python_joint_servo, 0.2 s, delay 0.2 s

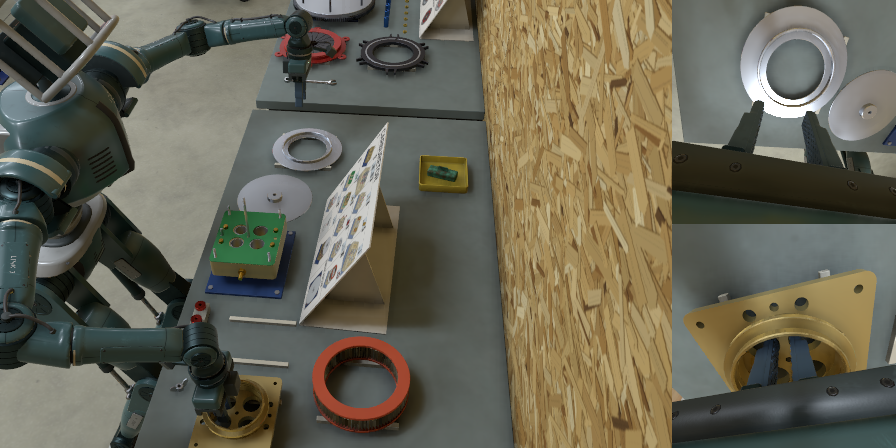R joints 81 74 -96 91 -94 72 17, 455 -450 865, 8 0 -100, -3 100 0, 14. L joints 60 70 -47 80 88 -101 8, 457 471 972, 0 -17 -98, 2 -98 17, 43. Torso joints 390. Base. Camera 769 -1126 2019, -10 72 -68, 99 12 -1
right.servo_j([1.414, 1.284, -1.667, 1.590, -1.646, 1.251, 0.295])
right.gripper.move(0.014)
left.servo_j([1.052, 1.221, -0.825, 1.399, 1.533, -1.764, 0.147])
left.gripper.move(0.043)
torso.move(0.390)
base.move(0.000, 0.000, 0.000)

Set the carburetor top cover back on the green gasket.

right.servo_j([1.483, 1.310, -1.615, 1.705, -1.645, 1.365, 0.377])
right.gripper.move(0.000)
left.servo_j([1.049, 1.224, -0.825, 1.401, 1.535, -1.761, 0.146])
